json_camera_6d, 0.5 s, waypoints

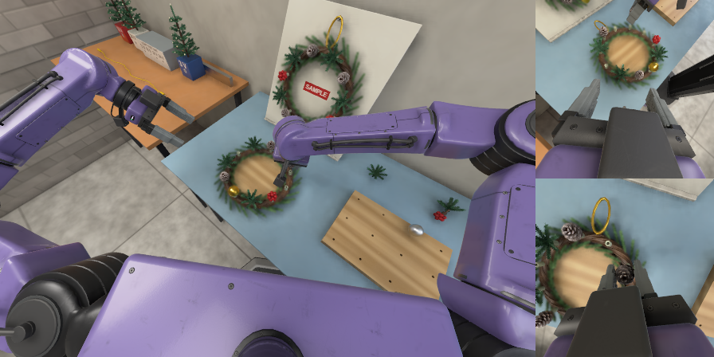R 77 -51 589, 10 17 98, 97 19 -14, 33. L -239 -138 508, 70 43 57, -10 85 -52, 84. Base. Camera 570, 0 -52 -86
{"right": {"position": [0.077, -0.051, 0.589], "rotation": [0.206, -0.967, 0.148, 0.973, 0.187, -0.135], "gripper": 0.033}, "left": {"position": [-0.239, -0.138, 0.508], "rotation": [0.706, -0.307, -0.639, -0.099, 0.850, -0.517], "gripper": 0.084}, "base": [0.000, 0.000, 0.000]}

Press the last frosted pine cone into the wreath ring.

{"right": {"position": [0.076, -0.044, 0.602], "rotation": [0.207, -0.968, 0.144, 0.973, 0.188, -0.130], "gripper": 0.025}, "left": {"position": [-0.239, -0.138, 0.507], "rotation": [0.706, -0.306, -0.639, -0.099, 0.850, -0.517], "gripper": 0.084}, "base": [0.000, 0.000, 0.000]}
